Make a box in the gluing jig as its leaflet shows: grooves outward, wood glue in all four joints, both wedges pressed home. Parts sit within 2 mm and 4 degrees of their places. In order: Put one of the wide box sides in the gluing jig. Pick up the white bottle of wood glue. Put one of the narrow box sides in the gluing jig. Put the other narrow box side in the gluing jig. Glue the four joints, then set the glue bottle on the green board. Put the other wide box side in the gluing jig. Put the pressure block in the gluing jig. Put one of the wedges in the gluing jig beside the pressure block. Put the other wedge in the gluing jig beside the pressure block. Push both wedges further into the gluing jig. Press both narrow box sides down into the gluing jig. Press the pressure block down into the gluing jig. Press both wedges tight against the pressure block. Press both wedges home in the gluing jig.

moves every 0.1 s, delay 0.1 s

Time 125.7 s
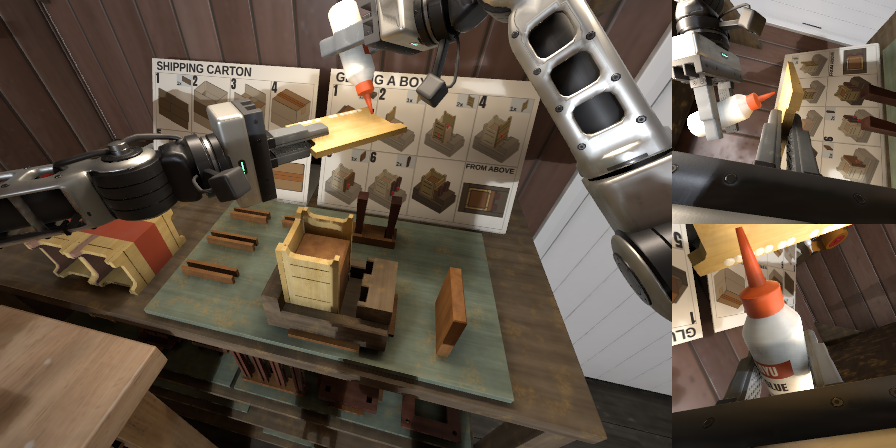C542 R500523364423538552438476425039e576546288 L498542339585500552500600500007e385543281 E514542

R514502488
R511503493
R505502496
hold
R500499500
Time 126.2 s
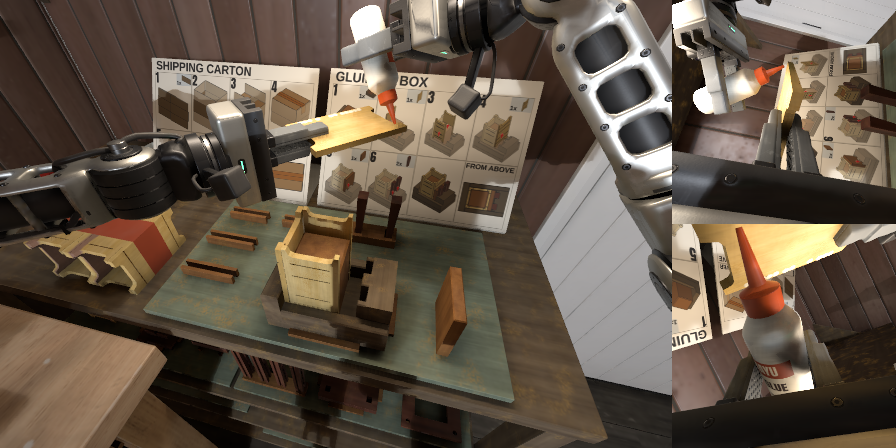C542 R507524358423538551438476425039e583549284 L498541339585500552500600500007e385542281 E514542

hold
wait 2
R497500499500500500506
R495501499
R494501498
R494500497
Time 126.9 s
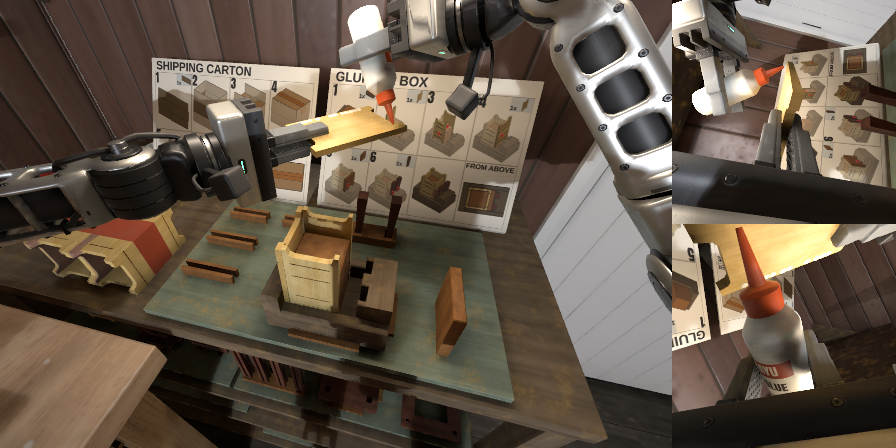C542 R506524357423538551439476425039e583549285 L498541339585500552500600500007e385542281 E514542

R495500496
R495500497
R495500497
R495499497
R495499497
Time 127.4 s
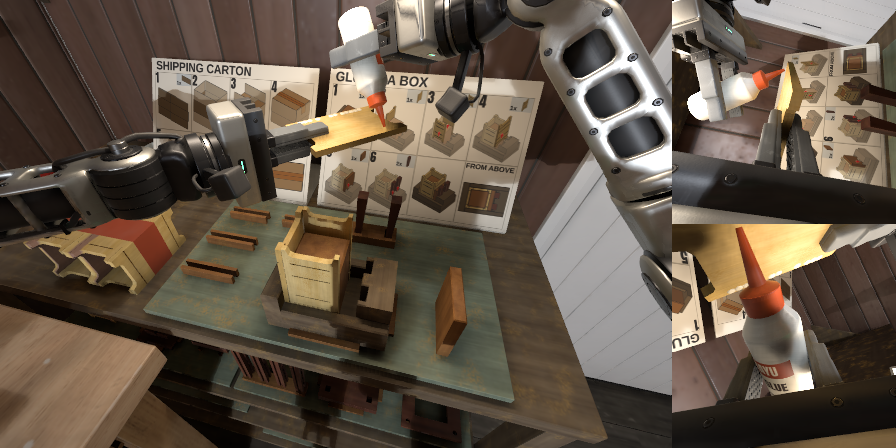C542 R503524356423538551438476425039e582549285 L498541339585500552500600500007e385542281 E514542

R495500497
R494500497
R494500497
R495499497
R495499496
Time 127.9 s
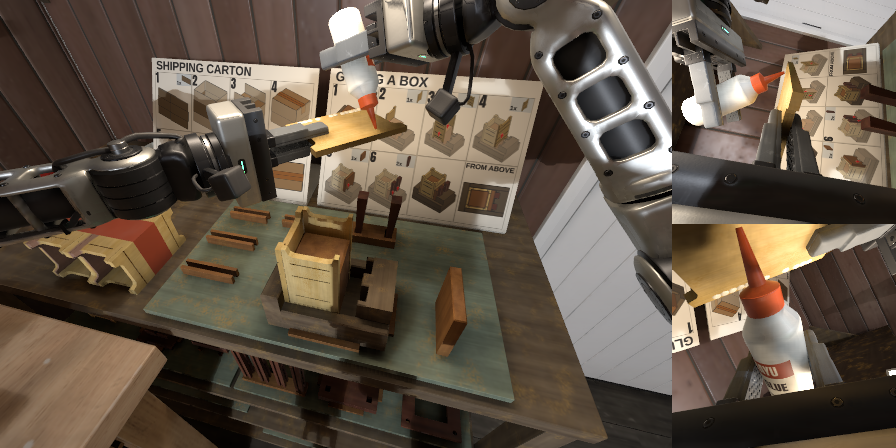C542 R501524354423538551439476425039e581549285 L498541339585500552500600500007e385542281 E514542

R495500496
R495500497
R495500497
R495500497
R495500497
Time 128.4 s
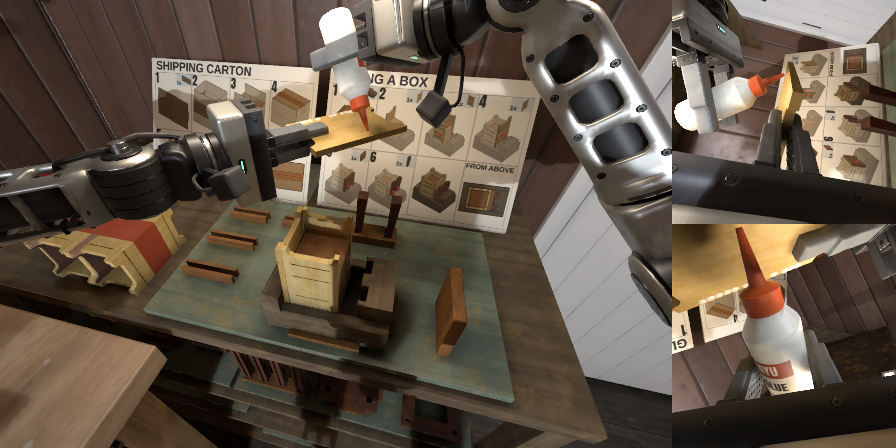C542 R498524352423538551439476425039e580549286 L498541339585500552500600500007e385542281 E514542

R495500497
R495499496
R495499496
R495499497
R495500497
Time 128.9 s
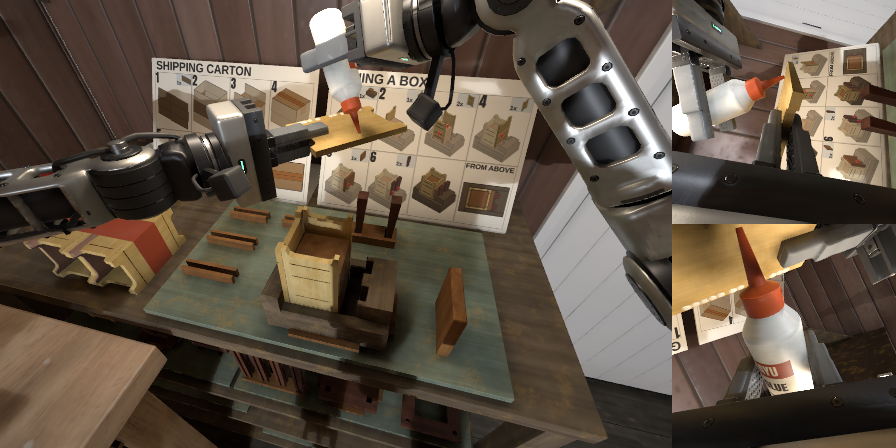C542 R495524351423538551439476425039e579550286 L498541339585500552500600500007e385542281 E514542

R494500497
R494500497
R495499497
R495499496
R495500496
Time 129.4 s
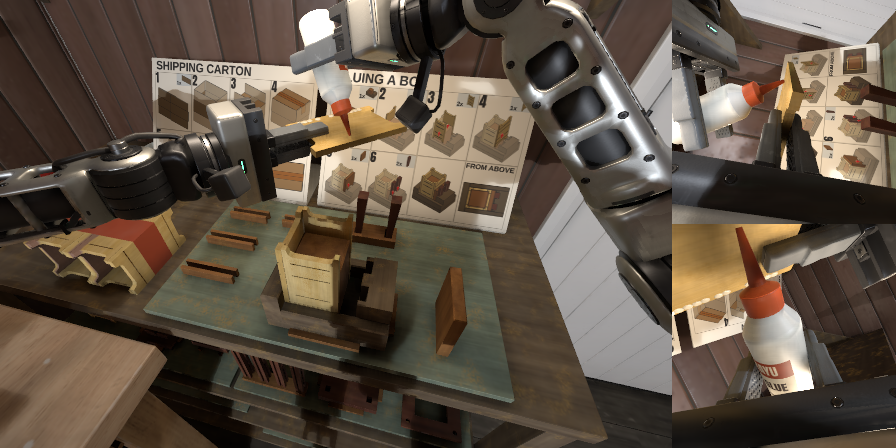C542 R492524349423538551439476425039e578549286 L498541339585500552500600500007e385542281 E514542

R495500497
R495500497
R495499497
R495499497
R495500496
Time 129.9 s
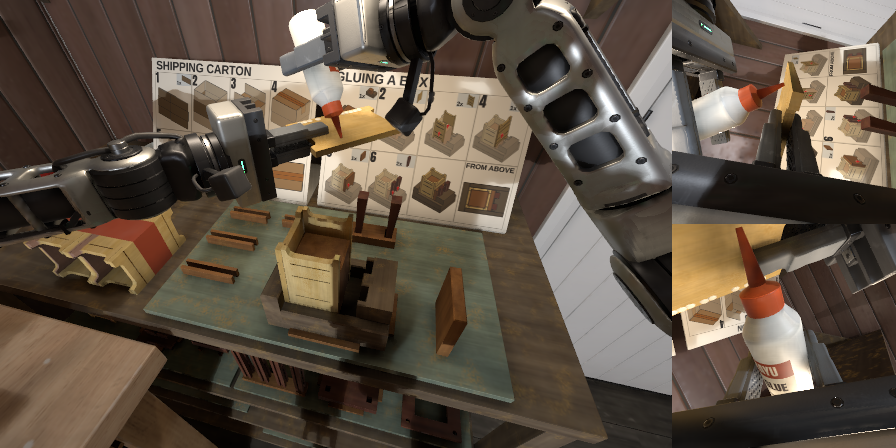C542 R489524347423538551439476425039e577549287 L498541339585500552500600500007e385542281 E514542

R495500496
R495500497
R495500497
R495500497
R495499497
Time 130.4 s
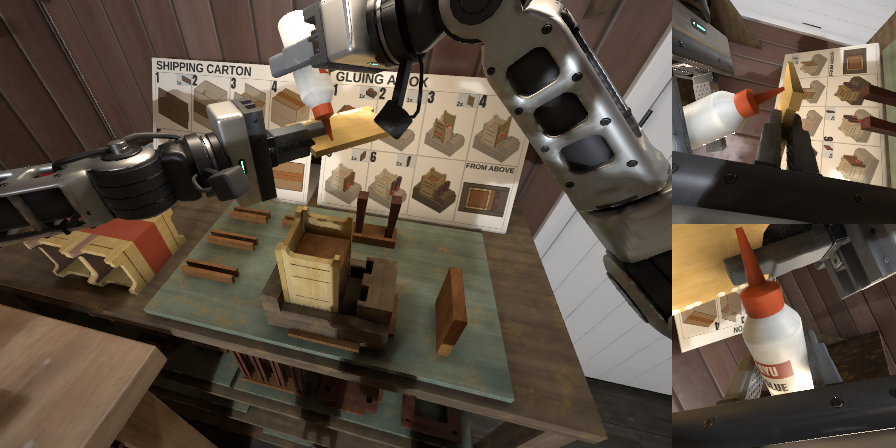C542 R487524346423538551439476425039e575550287 L498541339585500552500600500007e385542281 E514542

R495499497
hold
R499500499
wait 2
R500500500500500500508
hold
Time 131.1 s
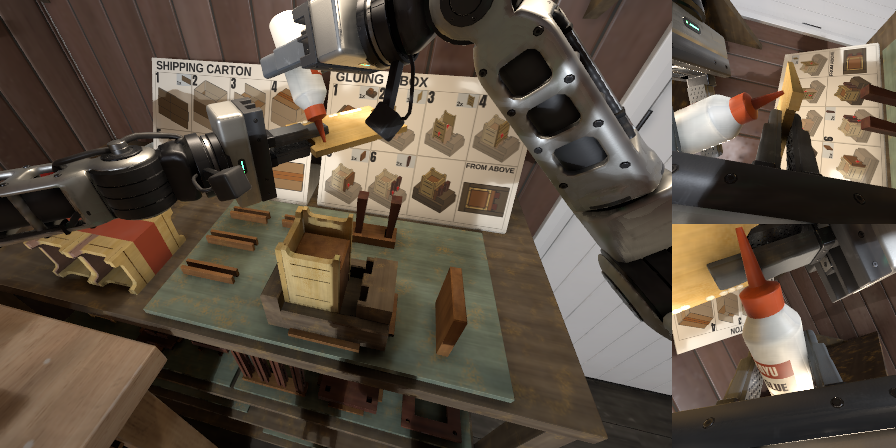C542 R484524344423538551439476425039e574549287 L498541339585500552500600500007e385542281 E514542

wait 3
R501501500
R501502501
hold
R500501500
hold
hold
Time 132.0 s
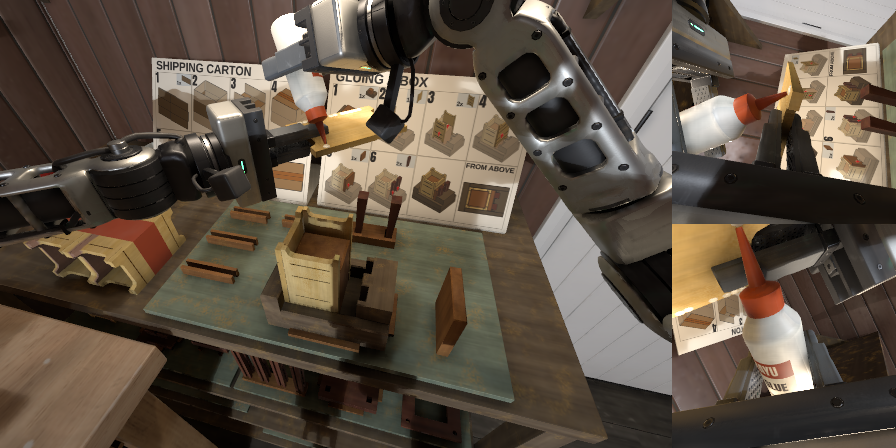C542 R485525345423538551439476425039e575550287 L498541339585500552500600500007e385542281 E514542

R502499501500500500506
R505500503
R506500503
R506500503
R505500504
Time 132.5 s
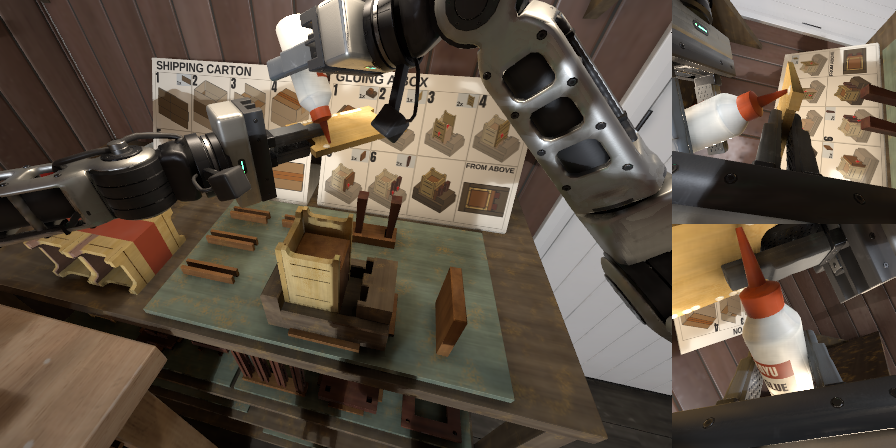C542 R486525345423538551439476425039e575550287 L498541339585500552500600500007e385542281 E514542

R505500504
R505499503
R506499503
R506499503
R505500503
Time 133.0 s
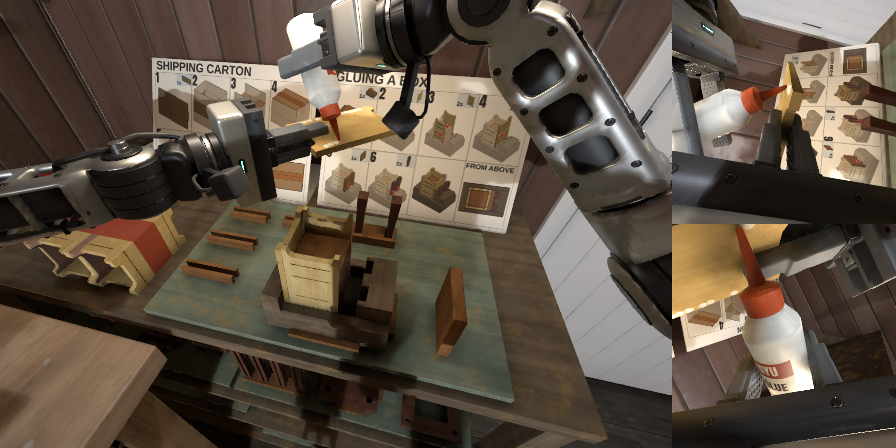C542 R489525347423538551439476425039e577550287 L498541339585500552500600500007e385542281 E514542

R505500503
R505500503
R505500503
R505500503
R505500503
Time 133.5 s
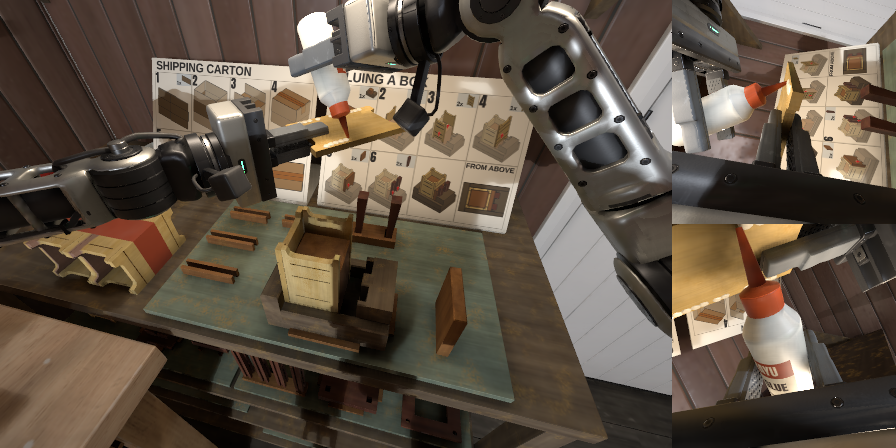C542 R492525349423538551439476425039e578550286 L498541339585500552500600500007e385542281 E514542

R505500503
R505500503
R505499503
R505499503
R506499503
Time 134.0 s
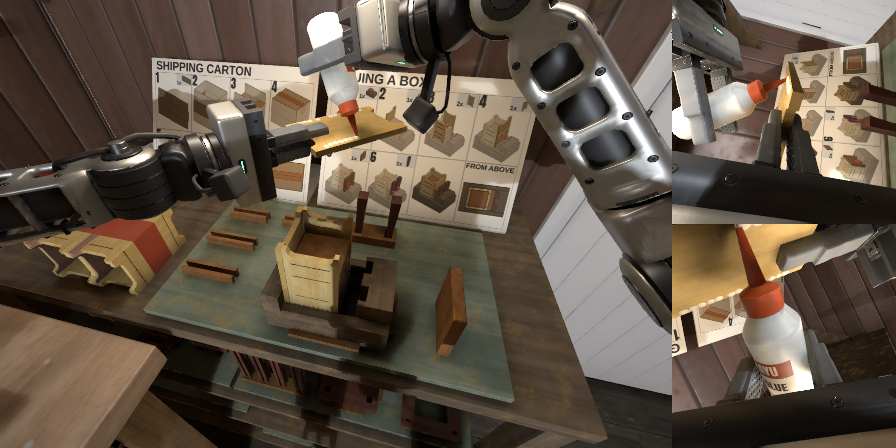C542 R494525351423538551439476425039e579550286 L498541339585500552500600500007e385542281 E514542

R506500503
R505500503
R505500503
R505500503
R505500503
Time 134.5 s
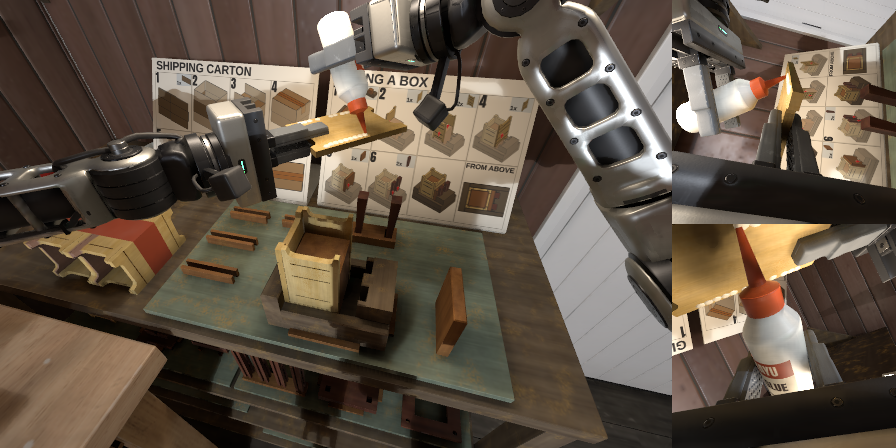C542 R498525353423538551439476425039e580550285 L498541339585500552500600500007e385542281 E514542

R505500504
R506499504
R506499503
R505499502
R505499503
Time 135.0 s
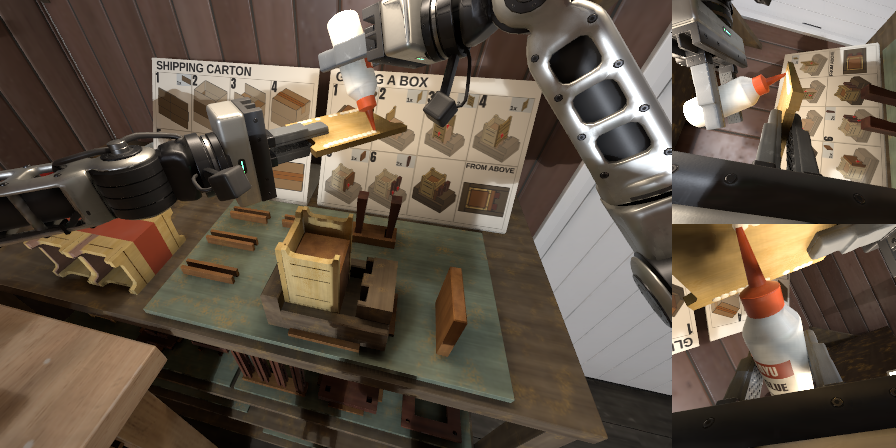C542 R500525355423538551439476425039e581550285 L498541339585500552500600500007e385542281 E514542

R505500503
R505500503
R505500503
R505500503
R505500503
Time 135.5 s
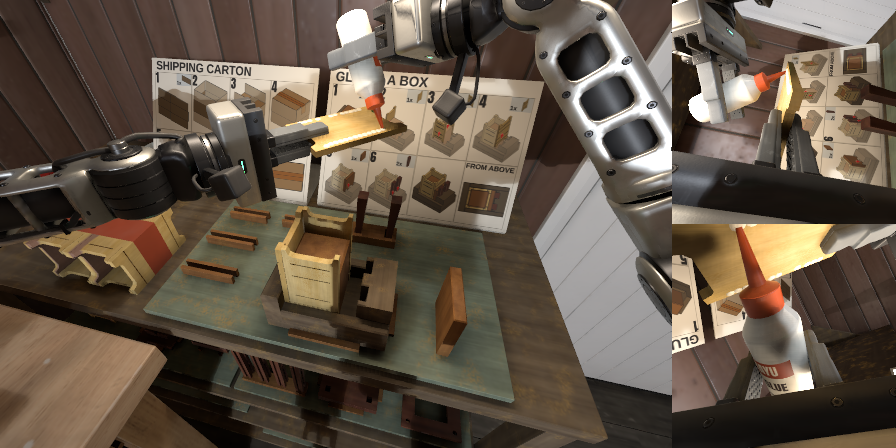C542 R503525356423538551439476425039e582550285 L498541339585500552500600500007e385542281 E514542

R505500503
R505500503
R506499503
R506499503
R505500503
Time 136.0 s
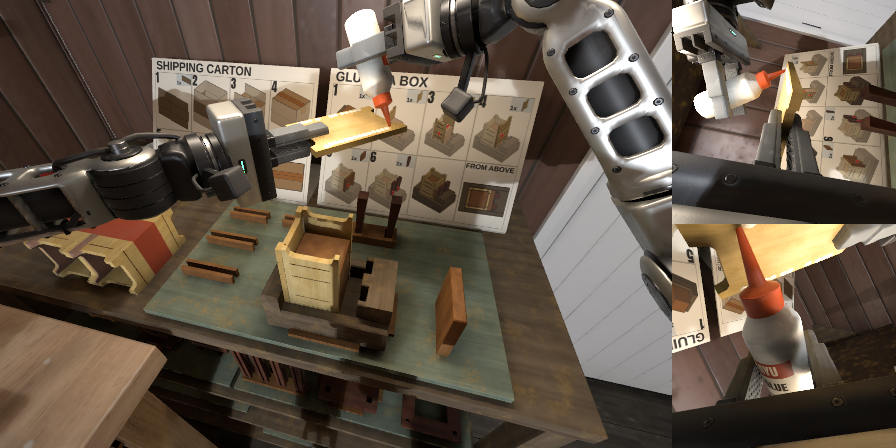C542 R506525358423538551439476425039e582549285 L498541339585500552500600500007e385542281 E514542

hold
R501500501
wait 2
R500499500500500500508
hold
R500500499
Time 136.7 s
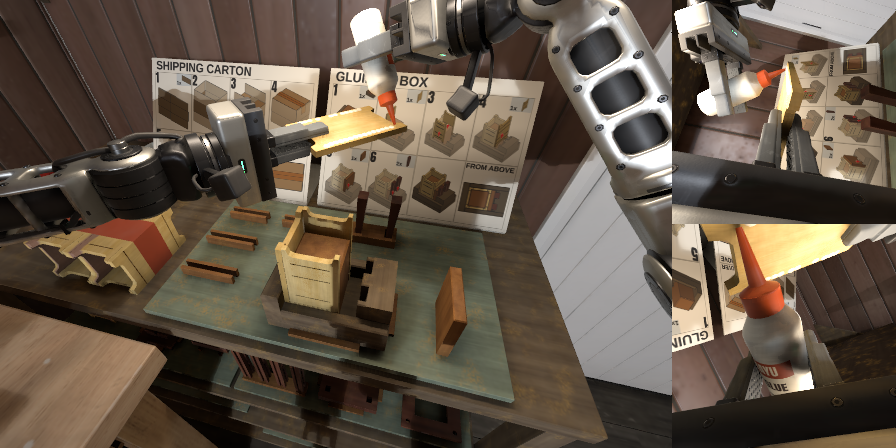C542 R507525359423538551438476425039e582549285 L498541339585500552500600500007e385542281 E514542

hold
R500500500
hold
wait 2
R500500498
R500500496
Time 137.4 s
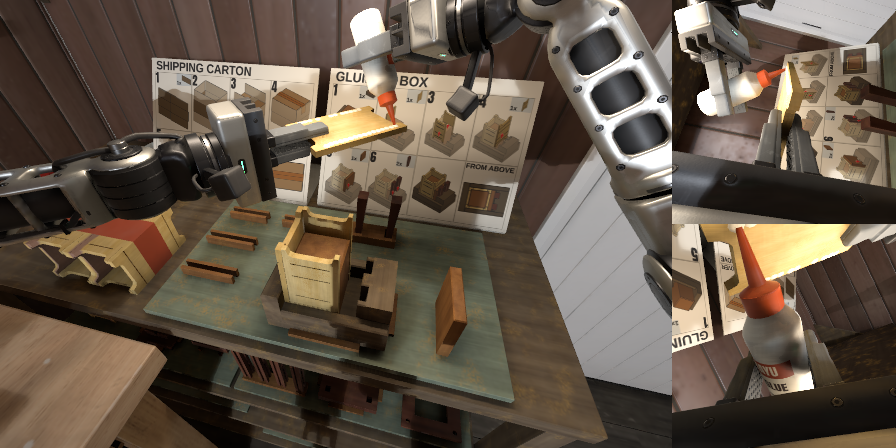C542 R507525359423538551439476425039e582549285 L498541339585500552500600500007e385542281 E514542

hold
hold
hold
R498499498500500500506
R496499497
R494499497
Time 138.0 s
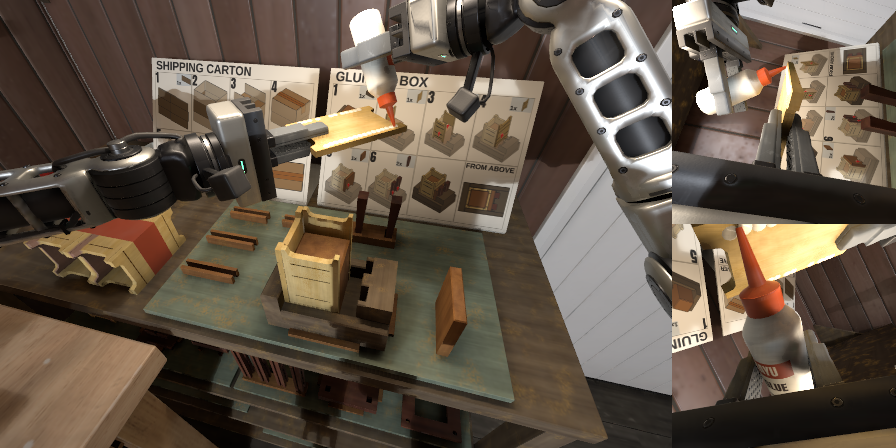C542 R507525357423538551438476425039e583550284 L498541339585500552500600500007e385542281 E514542

R494500497
R495500497
R495500497
R495500497
R495500496
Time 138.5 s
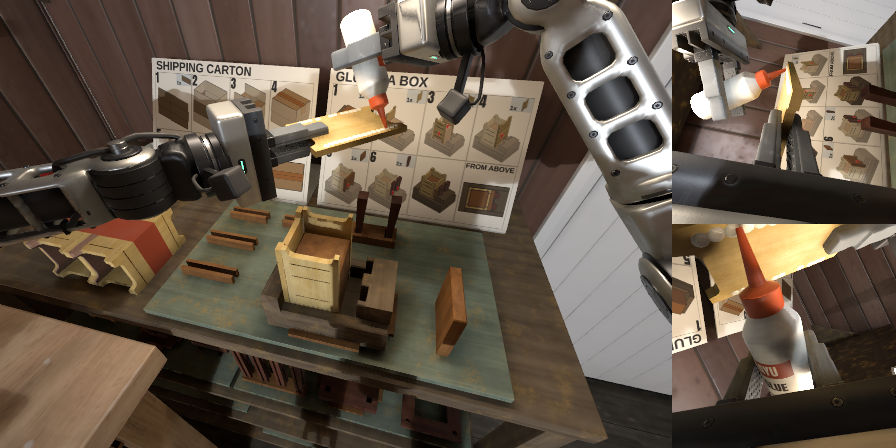C542 R504525356423538551438476425039e582550285 L498541339585500552500600500007e385542281 E514542

R495499496
R495499497
R494500497
R494500497
R495500497
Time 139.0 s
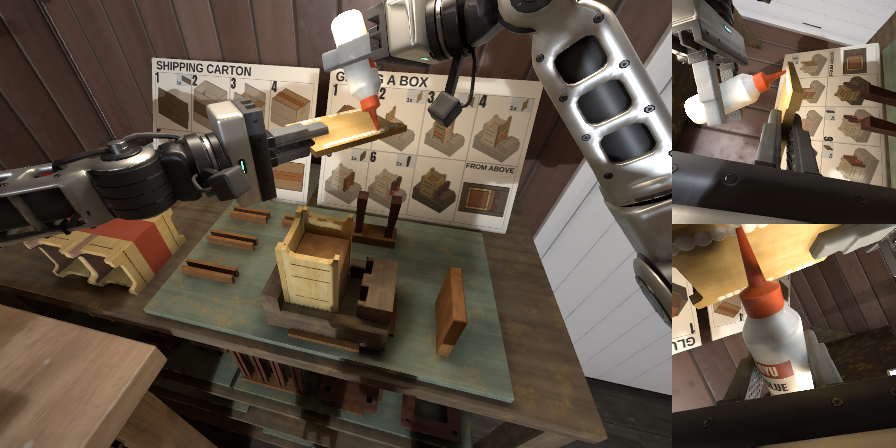C542 R501525354423538551438476425039e581550285 L498541339585500552500600500007e385542281 E514542

R495499496
R495500496
R495500497
R495500498
R495499497
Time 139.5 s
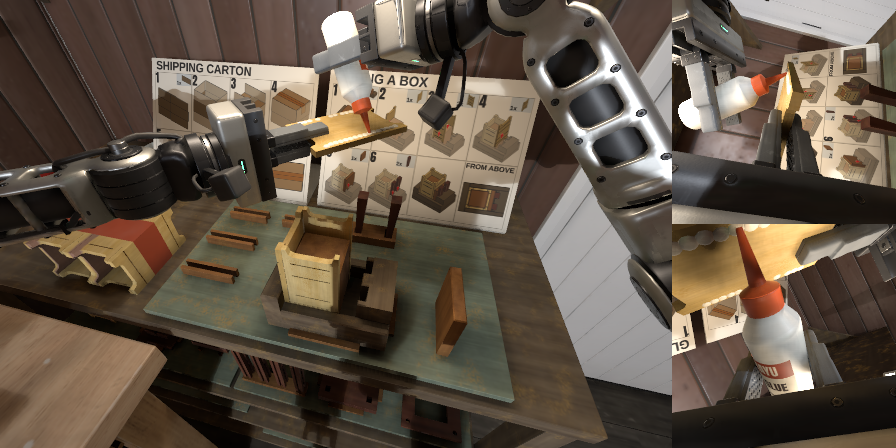C542 R498525353423538551438476425039e580550285 L498541339585500552500600500007e385542281 E514542

R495499496
R495500496
R495500497
R495500497
R495500497
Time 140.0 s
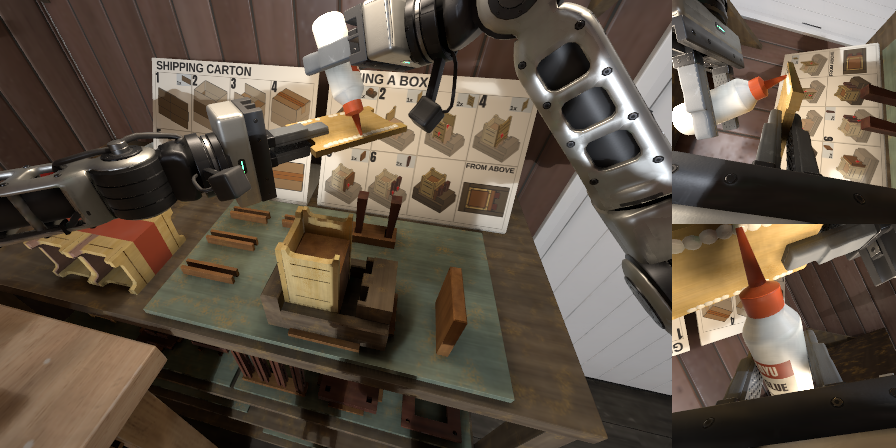C542 R496525351423538551438476425039e579550286 L498541339585500552500600500007e385542281 E514542

R495500497
R494499496
R494499496
R495499497
R496500497
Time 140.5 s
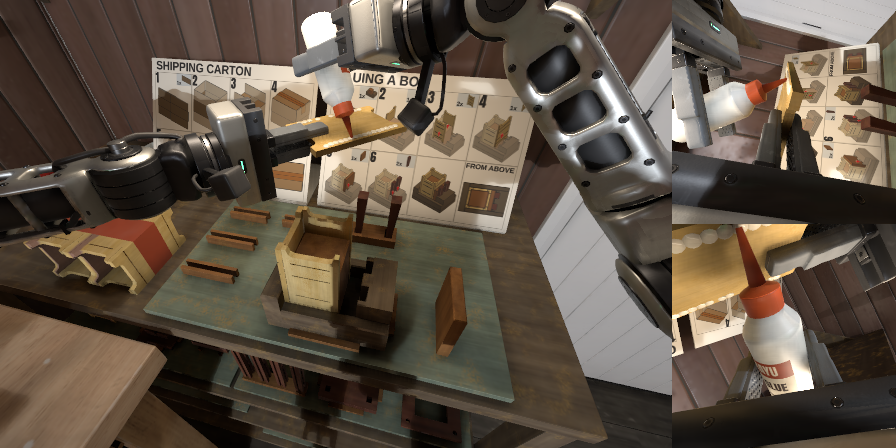C542 R492525349423538551438476425039e578550286 L498541339585500552500600500007e385542281 E514542

R495500497
R495500497
hold
hold
hold
R500500500500500500508
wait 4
R499497504
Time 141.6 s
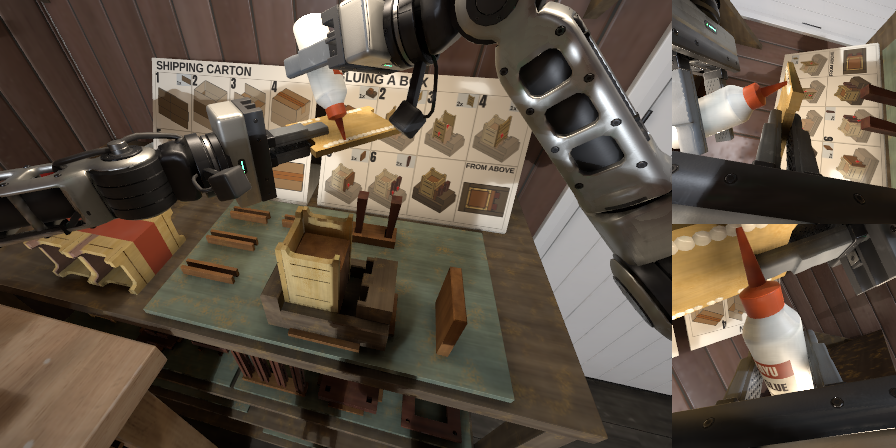C542 R490525348423538551438476425039e577550286 L498541339585500552500600500007e385542281 E514542

R498495509
R496495515
R494497520
R491499522
R488500521
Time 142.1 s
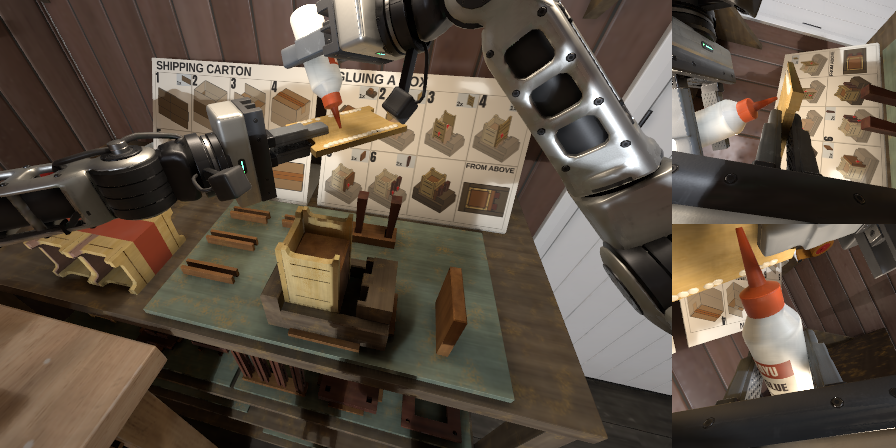C542 R489523354423538551439476425039e573547288 L498541339585500552500600500007e385542281 E514542

R487500520
R488500519
R490503515
R493504510
R497503504
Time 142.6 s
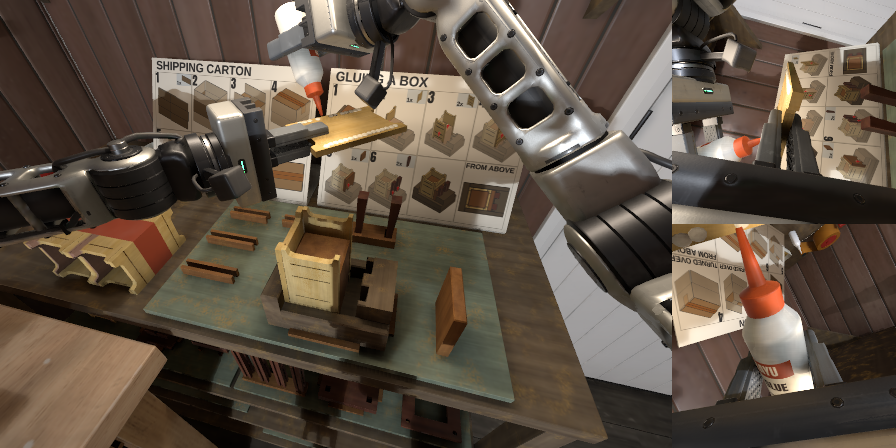C542 R482524364423538551439476425039e564543290 L498541339585500552500600500007e385542281 E514542

hold
hold
hold
R502500502500500500506
R505500503
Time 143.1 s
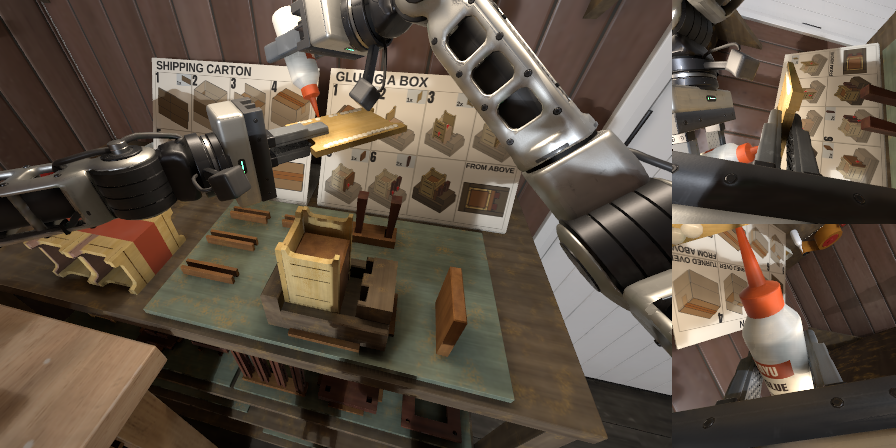C542 R481525366423538551438476425039e563543291 L498541339585500552500600500007e385542281 E514542

R506499503
R506500503
R505500503
R505500503
R505499503
